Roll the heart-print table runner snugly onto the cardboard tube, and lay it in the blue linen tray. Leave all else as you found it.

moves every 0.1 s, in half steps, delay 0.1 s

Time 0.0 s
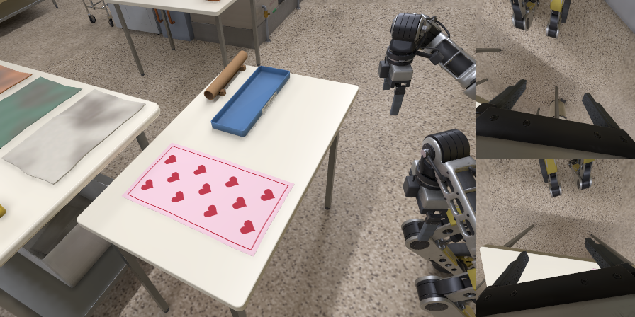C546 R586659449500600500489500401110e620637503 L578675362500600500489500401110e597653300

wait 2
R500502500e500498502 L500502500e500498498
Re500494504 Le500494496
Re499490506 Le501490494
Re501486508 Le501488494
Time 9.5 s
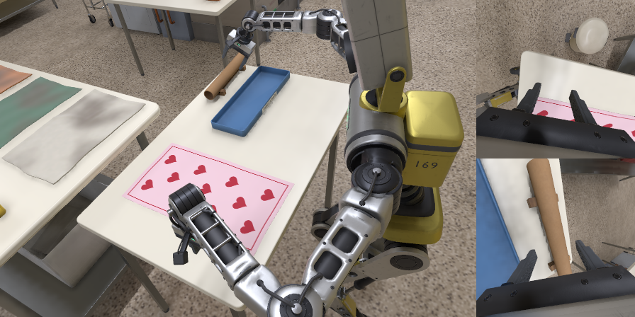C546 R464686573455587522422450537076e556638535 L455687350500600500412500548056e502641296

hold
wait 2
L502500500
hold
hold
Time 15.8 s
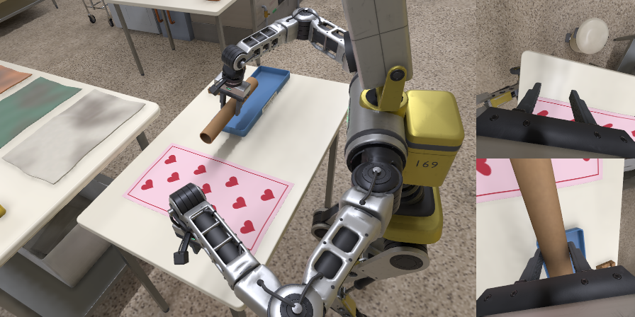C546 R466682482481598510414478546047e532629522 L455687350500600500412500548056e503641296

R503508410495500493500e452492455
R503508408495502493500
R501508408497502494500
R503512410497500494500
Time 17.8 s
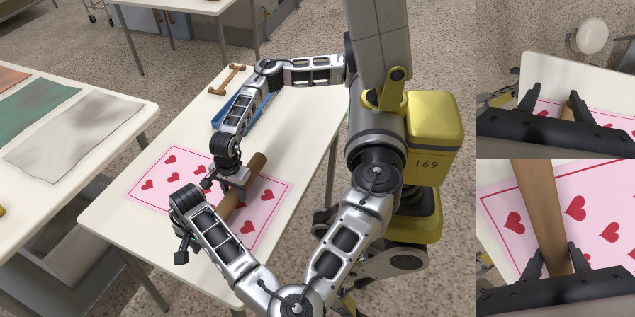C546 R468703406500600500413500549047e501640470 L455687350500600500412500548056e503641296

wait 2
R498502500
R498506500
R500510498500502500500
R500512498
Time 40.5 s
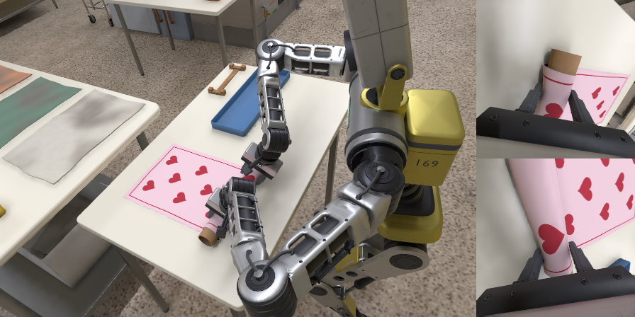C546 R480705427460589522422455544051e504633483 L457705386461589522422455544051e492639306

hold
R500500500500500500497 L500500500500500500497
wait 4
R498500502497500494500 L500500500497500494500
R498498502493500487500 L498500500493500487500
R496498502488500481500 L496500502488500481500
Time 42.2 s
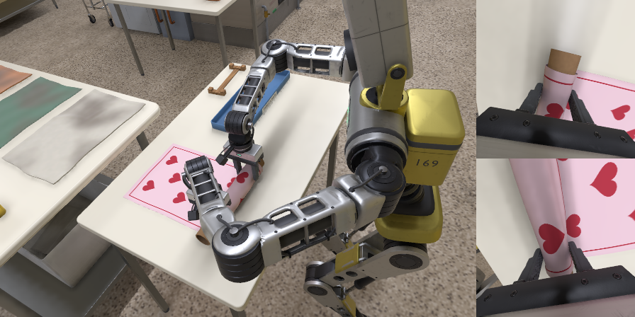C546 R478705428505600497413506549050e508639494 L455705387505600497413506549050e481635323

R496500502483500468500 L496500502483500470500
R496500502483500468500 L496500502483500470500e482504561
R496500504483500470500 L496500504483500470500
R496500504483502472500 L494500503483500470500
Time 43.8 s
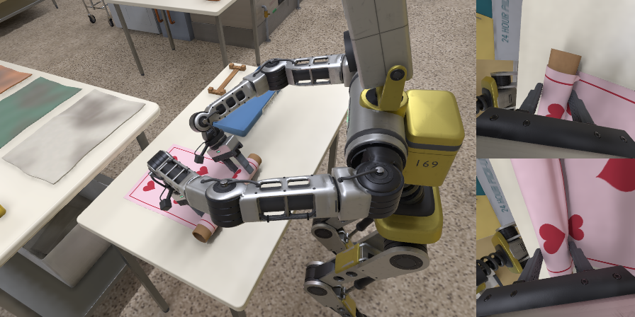C546 R477703429554578469432562539050e506651487 L453703388554579470431562539050e474642355

R498498504 L496498502498500498500
R495502506502500502500 L494502501502500502500
R493506505505500507500 L492504503503500506500
R491508505505500509500 L492506503505500511500
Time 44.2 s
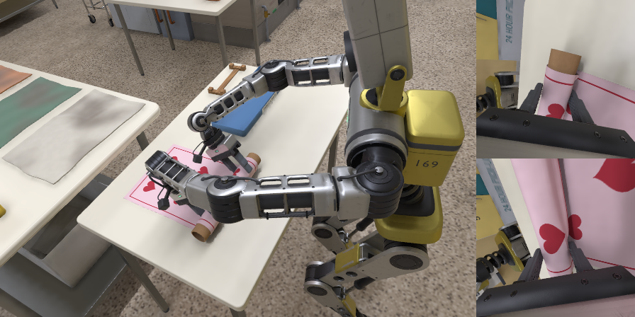C546 R476703430555578469432563538050e506651486 L452703389555578470432563538050e474643358

R493508505507500511500 L492508503505500511500
R495508506507500511500 L494508501505500511500
R496508504505500509500 L494508501503500508500
R498506502 L496504500501500506500
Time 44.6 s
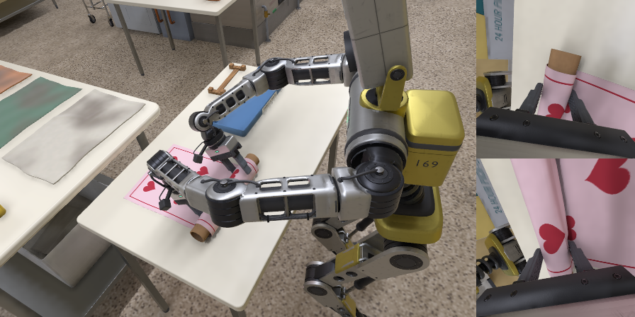C546 R474705431549583472428556541050e506650487 L451705389549583473428556541050e474642356

R500504502502500502500 L498504500
hold
R500500502 L498500498500500500500
hold
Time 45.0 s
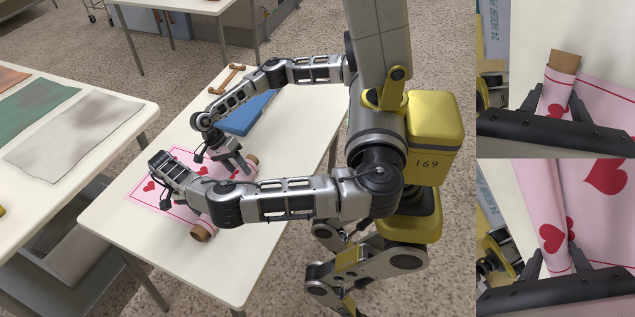C546 R474705431547584473427555541050e506650487 L451705390547584473427555541050e474642355

R500500502500500500514 L498502498500500500505
R500500502500500500504
R500504502502500500497
L500500502
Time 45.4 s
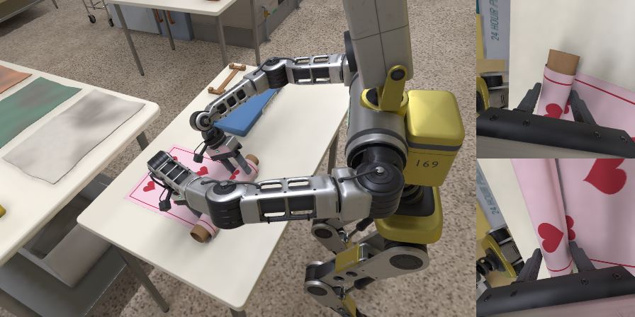C546 R474705431547584473427555541054e506650488 L450705389548584473427555541055e474642355

hold
R500502500500500500497 L502500500
R502500498 L502498500502500502505e498490496
R500496500505500509500 L500496502505500509500
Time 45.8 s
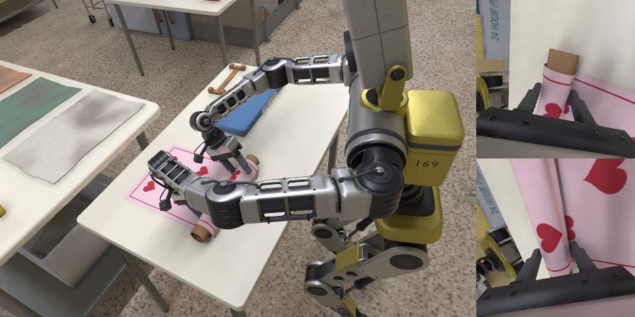C546 R474705431547584473427554542057e506650488 L451705389547584473427554541055e474642355

R496494502510500517505 L496494504508500517500
R494490503514500525500 L494492503514500525500
R492486503515500530500 L492486503517500530500
R492482503517500532500 L492482503519500530500
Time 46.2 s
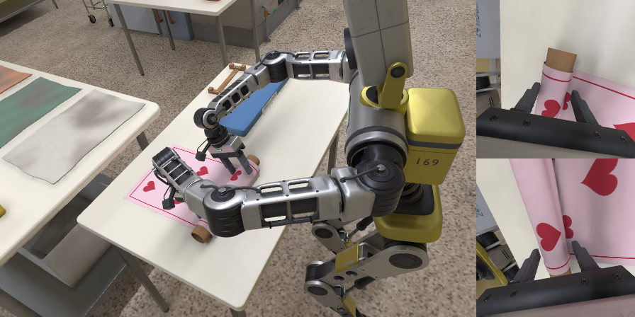C546 R473704431534592481420539545062e507646490 L450704390534592480420539545060e474638347

R494482503517500532500 L494484503519500530505e514472441
R494484503517500530500e503466510 L496486504517500530500
R496486504515500528500 L496486504515500528497
R494490501514500523500 L496488504514500523500
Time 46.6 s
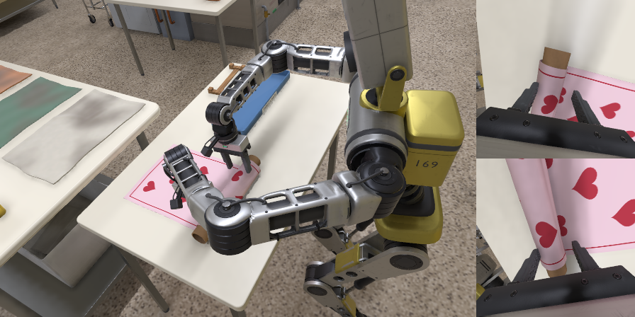C546 R472700432512599493414514549062e508639494 L448700391512599493414514549065e477632335

R496496504512500519500 L496496502512500519500
R496502504507500511500 L496502504507500511500
R496506504 L496506504
R491504505 L492504503
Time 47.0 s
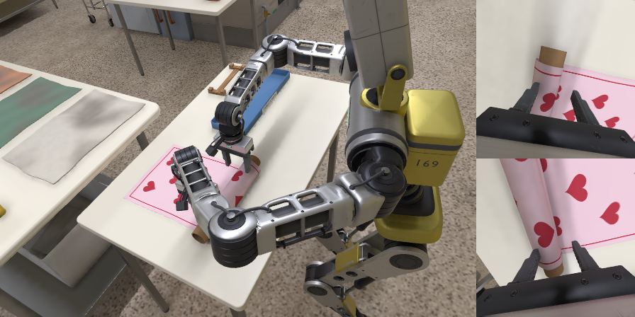C546 R471699433500600500413500549062e508635494 L447699391500600500413500549062e479631328

R489502507 L489504505500500500500
R485500509 L485502507
R481498512 L481500510
R477498514 L477500514
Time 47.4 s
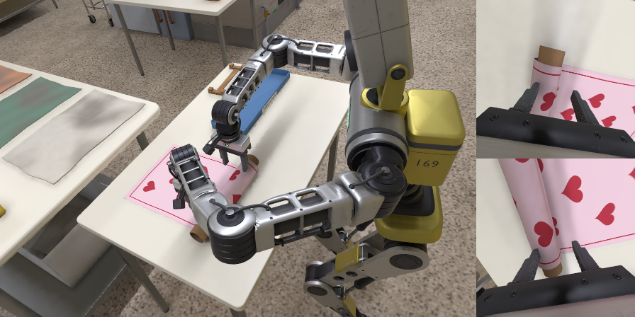C546 R468699434500600500413500549062e508635494 L445699393500600500413500549062e479631330

R474500516 L473500513
R472500515 L472500515
R472500515 L470502515
R472502515 L470502515
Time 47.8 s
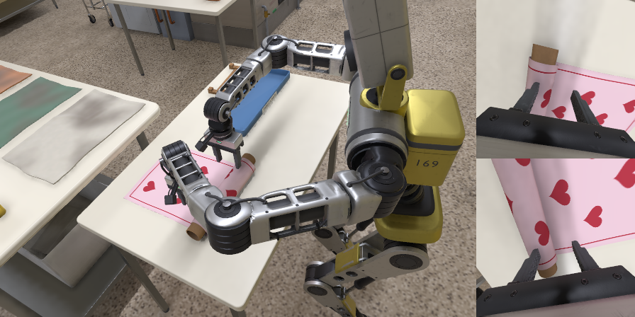C546 R463698437500600500413501549062e508635493 L439698396500600500413500549062e477632335

R472502515 L472502515
R472502517 L472502515
R472504517 L472504515
R475506514 L477504514
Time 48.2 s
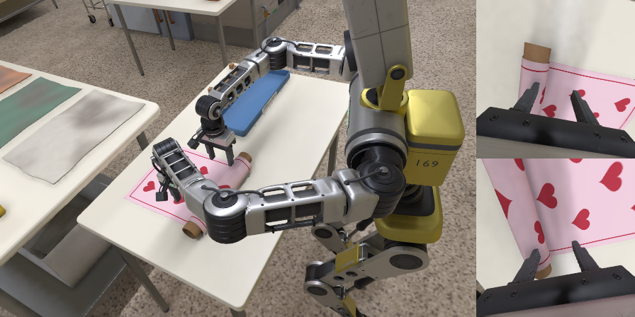C546 R457698441501600500413501549062e507636492 L433698399500600500413500549062e475633341

R481504510 L479504512
R485504509 L483504508
R487504507 L489504507
hold
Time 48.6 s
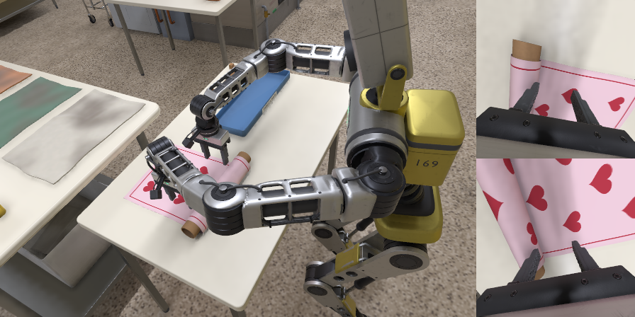C546 R453700443501600500413501549062e506636491 L429699402500600500413500549062e474634346

hold
hold
hold
R502490498 L502492498
R506482497500500500497 L506484497500500500497
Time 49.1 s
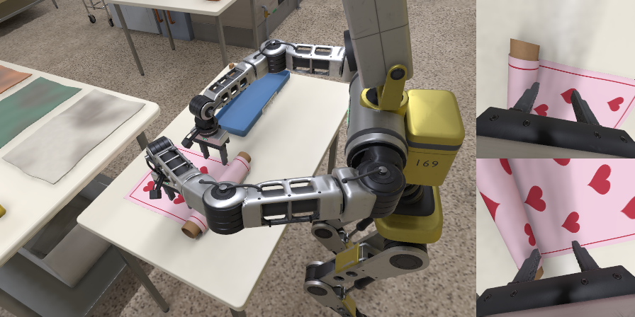C546 R452700443500600500413500549062e506637490 L429700402500600500413500549062e474635347

R515480491 L517480492
R526482484500500500497 L528482485
R536486479 L536484479500500500497e508480461
R540488478500500500497 L540488478
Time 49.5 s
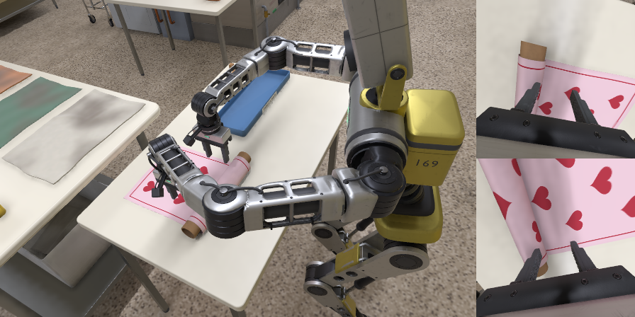C546 R455696441500600500413500549057e507634492 L432696400500600500413500549059e475632342

R542492476 L542492476500500500497
R543498474500500500497 L543496474
R545500474 L543500474500500498497
R544504476500500498497 L542506476
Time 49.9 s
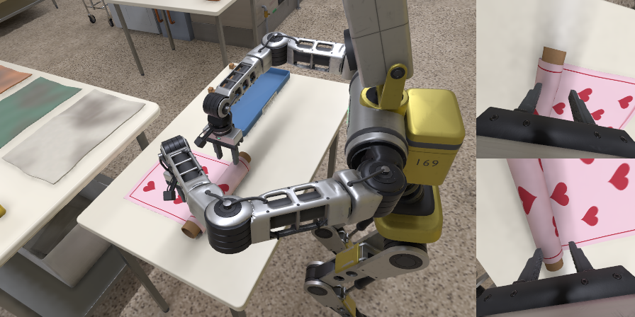C546 R465694436500600500413500549051e508633494 L441694395499600500413499549053e478630333

R540510478 L538510478500500500497
R532514481500500500497 L532514481
R521518488 L521518488500500498497
R513518493500500500497 L511518493
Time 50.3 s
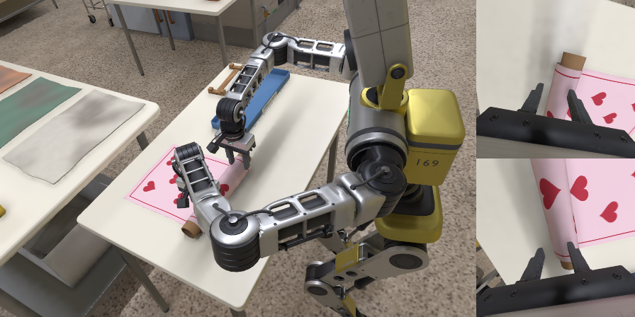C546 R473696431500600500413500549045e508633494 L450696390499600500413499549047e480630325

R504516496 L504516498498500500497e500498502
R500510500500500498497 L500510500
R494506503 L496506504500500498497
R489504505500500498497 L489504507500500498500
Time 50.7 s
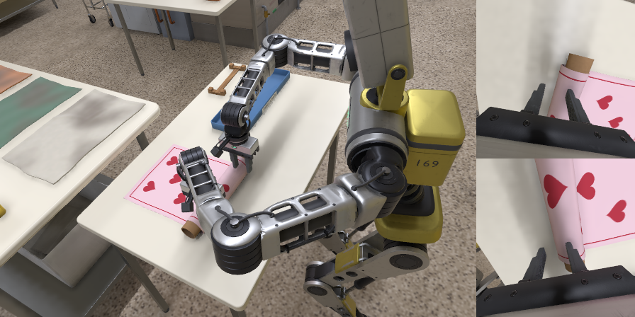C546 R475698431499600500413499549039e508634494 L451698389499600500413499549041e481631324

R485504509 L485502509500500498497
R483502510498500500497 L483502510
R479502514 L479502512498500500497
R474502516500500498497 L474500516
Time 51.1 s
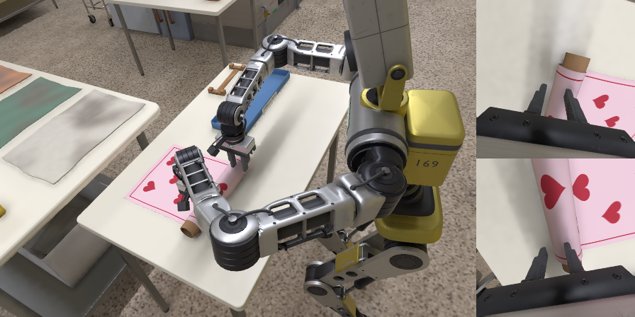C546 R472698432499600500413499550033e508635494 L448698391500600501413500549035e480631327

R472502517 L474500516500500500497
R474500516500500500497 L475502514
R474500516 L475500514500500500497
R472502515 L472500515
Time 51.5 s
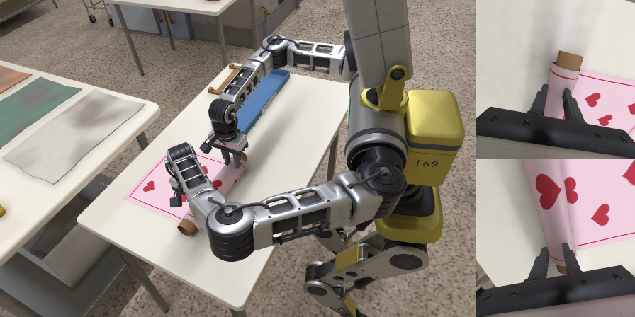C546 R466698435500600500413500550027e508635494 L443698394500600500413500549029e478632332

R468504517 L468504517
R466504519 L466506519
R472502515 L474502518
R481502512500500500503 L481502512
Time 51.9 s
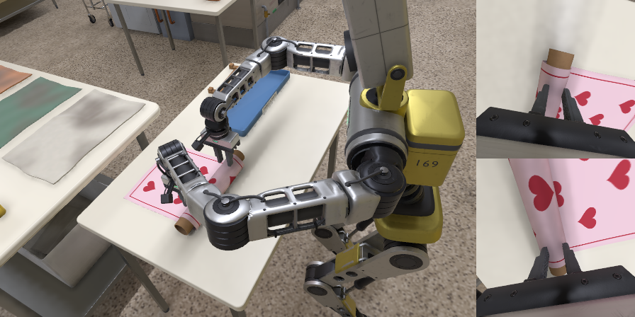C546 R460698439500600500413500550027e507636493 L436698397500600500413500549027e476633338

R481502510 L479500512
R477500512500500500496 L477500514
R475500514 L475500514
R474500516 L475500514e497498528
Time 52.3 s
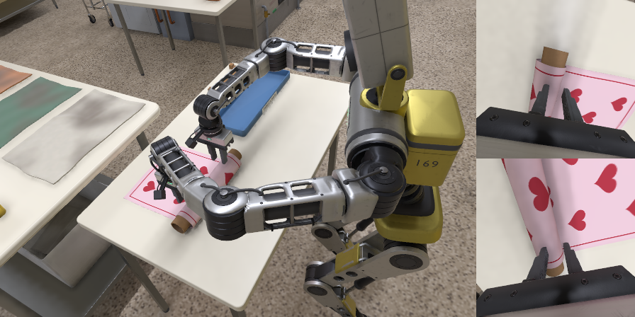C546 R455698442500600500413500550026e507636491 L431698400500600500413500549026e475634344

R474500516 L475500514
R475500514 L475500514
R477500512 L477502514
R481500510 L481500512
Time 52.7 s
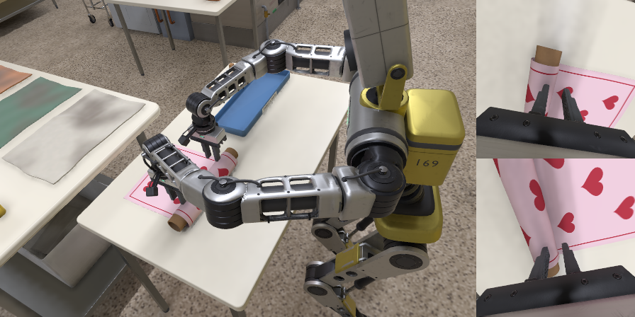C546 R449698445500600500413500550025e506637489 L426698403500600500413500549026e474634351

R485502509 L485500509
R487502507 L487500507
hold
hold
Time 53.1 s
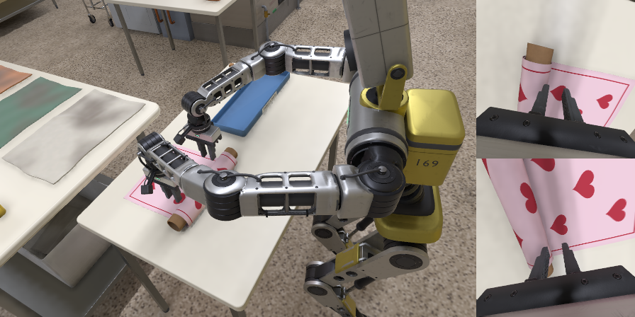C546 R446699447500600500413500550025e505637487 L422698405500600500413500549026e474635356

hold
hold
R504494500500500500508 L500496496500500500508
R510490501500500500520 L501492490500500500520
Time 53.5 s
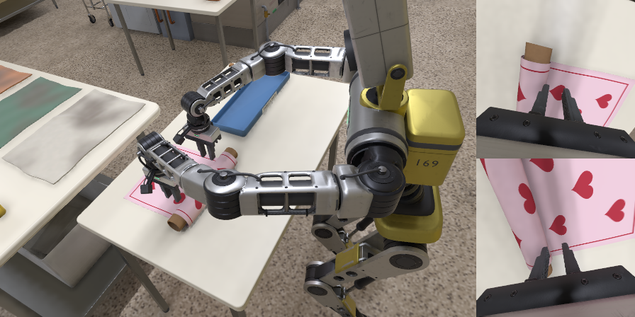C546 R446699447500600500413500550025e505637487 L422698406500600500413500549026e474635356

R518486504502500504500 L504488482502500502500
R525486508503500506512 L504486474503500506512
R535486513505500509500 L505486464505500511500
R541490516507500511508 L506490458507500511508
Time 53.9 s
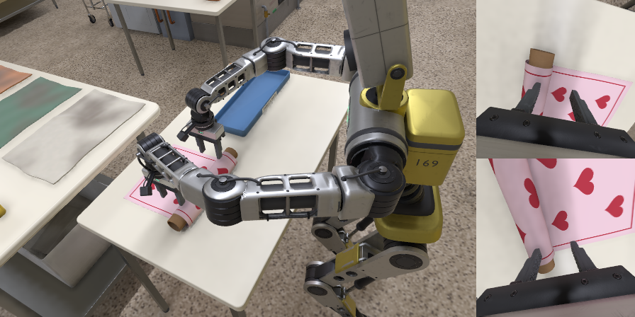C546 R449696448497600501413497549057e507635492 L423696402497600501413497549058e474634350

R540496518509500513500 L504496454509500513500e515488425
R540504520509500515500e524482538 L504502454509500515500
R537512518510500517500 L504512460510500517500
R529520515510500517500 L503520468510500519500
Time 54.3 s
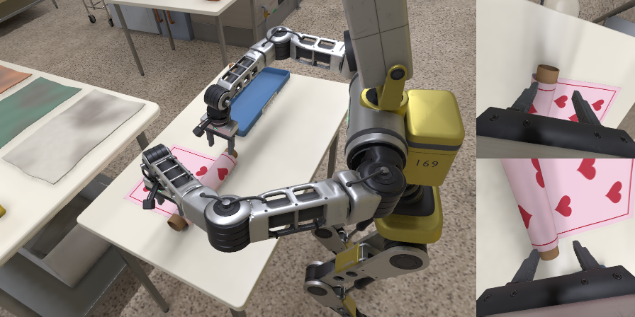C546 R458695452487599507414485549065e512631502 L424695392487599507414485548066e477632334

R517526510510500519500 L502526478510500519500
R510528505510500519503 L501528488512500519497
R504526502510500517500 L500528496510500517507
R500524502511500515497 L500526498509500515507
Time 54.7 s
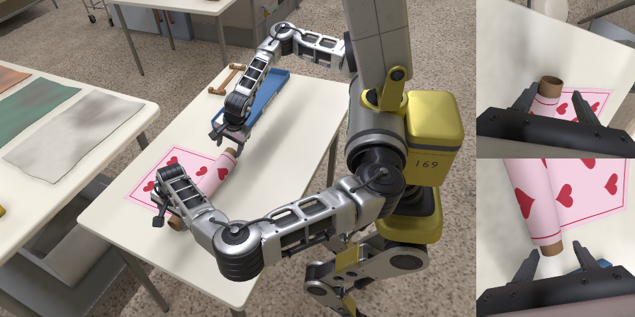C546 R462700454473595515417469547068e515631505 L424700387472595515417469546065e482635322

R500520500507500513500 L500520500507500513507
R500514498505500509497 L500514500505500509507
R500510500 L500506502504502504500
R500506500502500500497 L498504500
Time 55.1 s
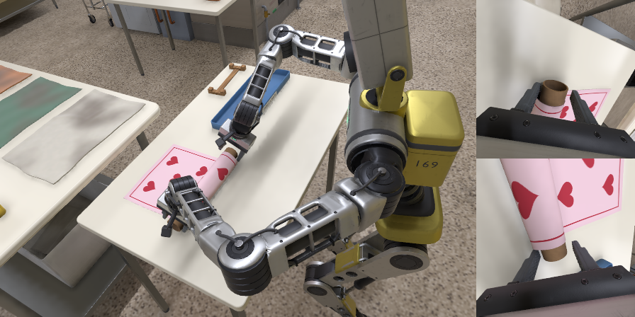C546 R463704454464591521421458545063e514633504 L424704387464591520421459544059e484637318

R500502500500500500500 L500502500500500500500
hold
L500500500500500500503
hold
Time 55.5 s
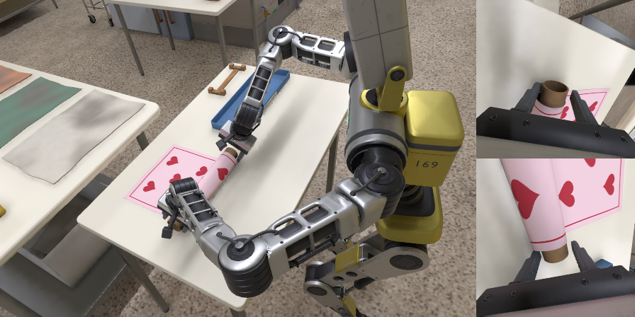C546 R463705454463591521421458545060e514633504 L424705387463591521421458545059e484638318

L500500500500500500497
R500500502500500500503
L500500500500500500497
R500500500500500500497 Le498492504
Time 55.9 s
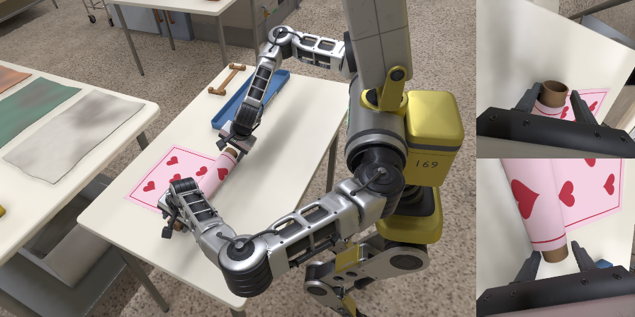C546 R463705454463591521421458545063e514633504 L424705387463591521421458545059e484638318

hold
hold
hold
hold
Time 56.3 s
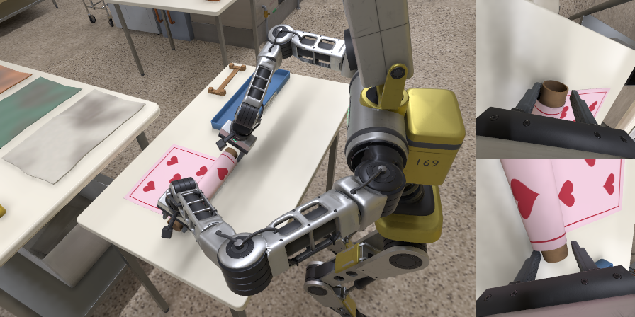C546 R463705454464591521421458545060e514633504 L424705387463591521421458545058e484637318

R500500500500500500495 L502502500500500500495
R500502500
R498502500500500500495 L500504498500500500495
R498502500
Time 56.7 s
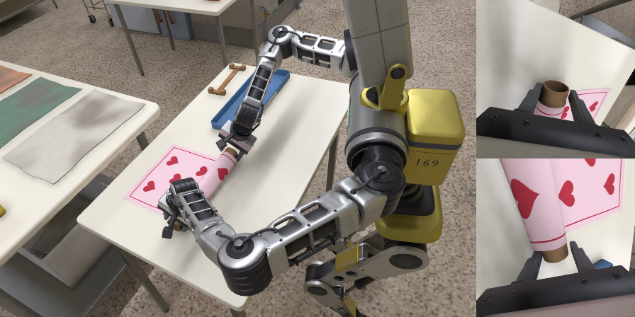C546 R463705454464591521421458545055e513633504 L424705387463591521421458545053e484637318

R500500500500500500495 L500500500500500500495
hold
R500500500500500500495 L500498500500500500495
hold
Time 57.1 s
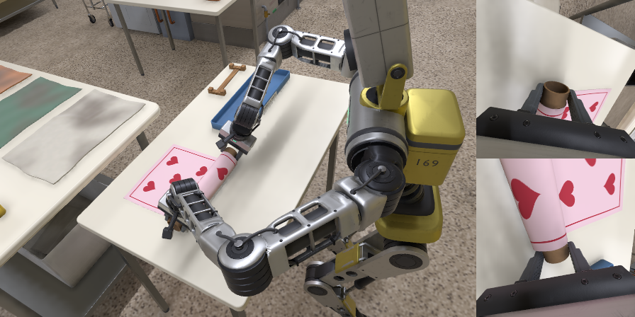C546 R462705454464591521421458545046e513633504 L424705387463591521421458545047e484637318

L500500500
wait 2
R502496498 L502496500498500498500
R504494498498500496500 L504494498498500496500
R506494497495500493500 L506494497495500491500
R511496493493500489500 L511494495493500489500
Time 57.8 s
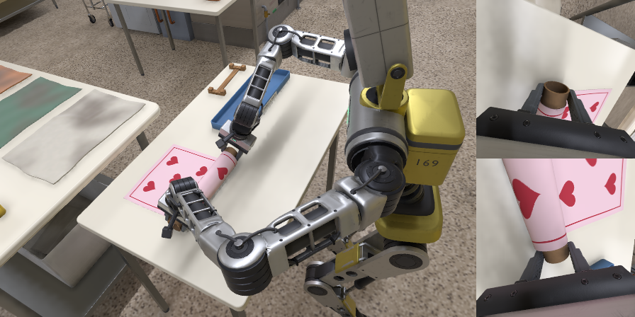C546 R463705454465592520420460545046e514633504 L425705387465592520420460545047e484637318

R515498489493500487500 L515498491493498487500
R519498488491500485500 L519500490491500485500
R523500488491500485500 L521500488492500483500
R521500488491500485500 L521500488491500485500
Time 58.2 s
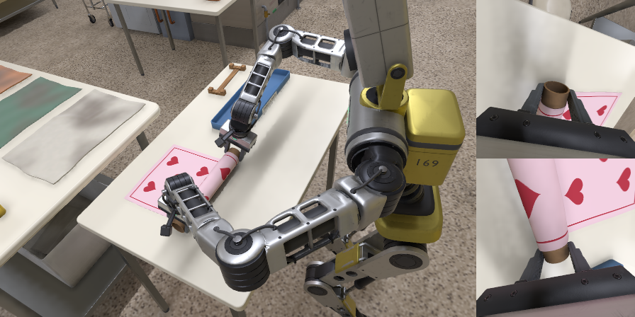C546 R467704452475596515417471547046e514633505 L428704385475596514417471547047e483636319

R521500488491498485500 L521500488491498485500
R519500490493498487500 L519498490493500487500
R513500493495500491500 L513498493495500491500
R508500497496500496500 L508500497496500496500
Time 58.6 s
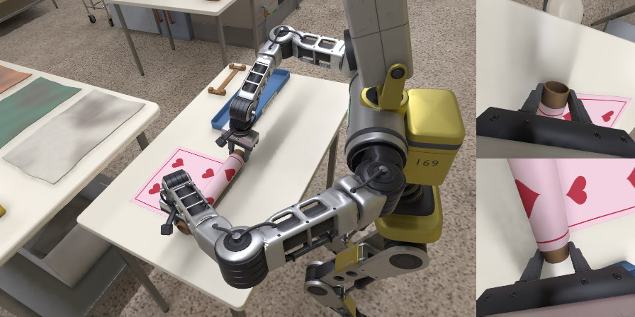C546 R471704449485598509414482549046e514634505 L433704382485598509414482549047e482635320

R504500498
hold
hold
hold
R504500496498500496500 L504500496498498496500
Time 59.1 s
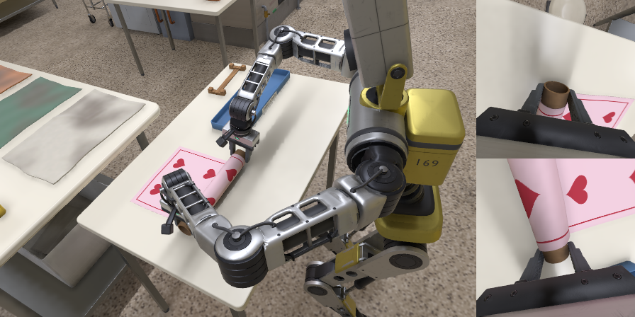C546 R472704449486599508414484549046e515634506 L433704382486599508414484549047e482635320

R509500493495500491500 L511500495495498491500
R517500492491500487500 L517500492491500487500
R523498488490500483500 L521500488490500483500
R526498484488500479500 L526500484488500479500
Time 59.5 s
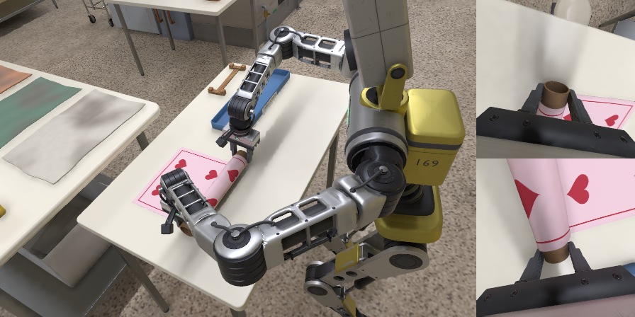C546 R474705448492600505413491549046e515635506 L436704381492600504413491549047e482634321

R526498482486500477500 L528500483486500477500
R528500483486500477500 L528500485486500477500
R528500483486500477500 L530500485486500477500e492494519
R528500483486500477500 L530500485486500477500
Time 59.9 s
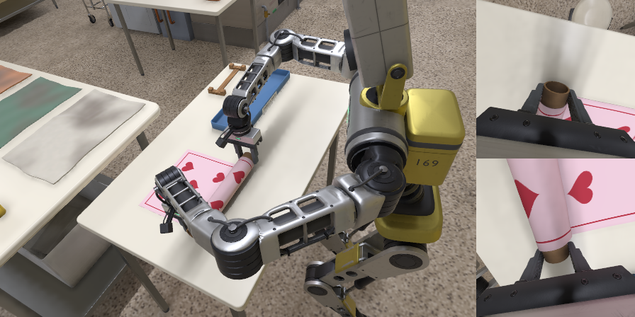C546 R480704444509599495414510549046e515637506 L441704377509599495414510549047e480634325

R528500483486500477500 L530500485486500477500
R528500483486500477500 L527502487486500477500
R526500484486500477500 L527502487486500477500
R524502484486500477500 L525502486486500477500
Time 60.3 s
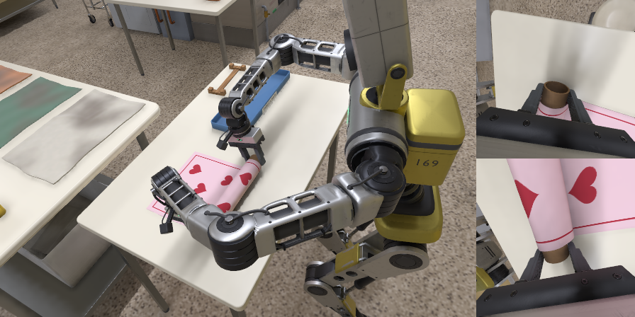C546 R486704441527595485417530547046e515641506 L448704374527595485417530547047e479635329

R521502486488500479500 L521504488488500479500
R515502489491500485500 L515504491491500485500
R511502493493500489500 L513504495493500489500
R506502497 L508502497495500493500
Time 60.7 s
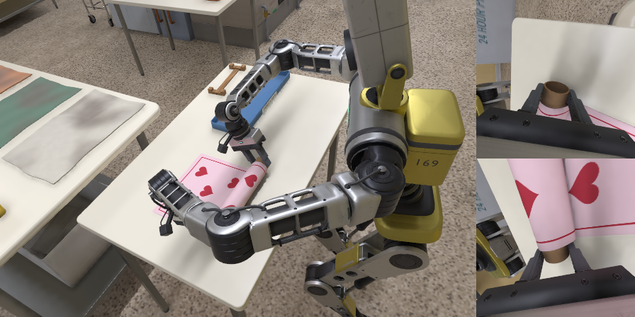C546 R490705438541588477423547544046e515645505 L452705371541589477423546544047e477637333

R502502498498500498500
hold
hold
hold
R500500500500500500514 L500502502500500500514
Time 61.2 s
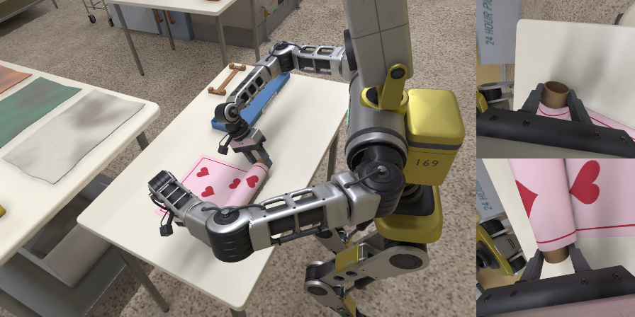C546 R491705438543587476425550543046e515646505 L453705371543587476425550543047e477637334

R500498500500500500507 L502500500500500500507
L500500500
L498500500498500500495
L500500500
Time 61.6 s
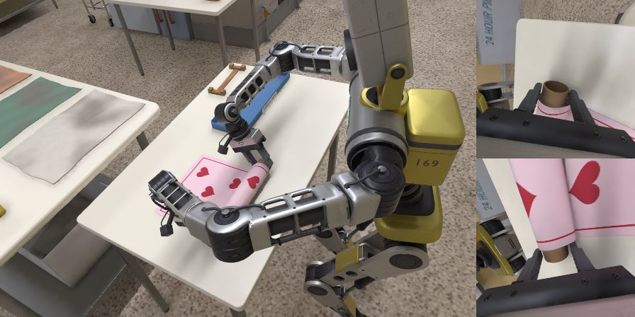C546 R491705438543587476425550543053e515646505 L453705371543587476425550543055e477637334

hold
L500498498502498502500
R500500500502500502500
R500494500503500506506 L500494500503500506505
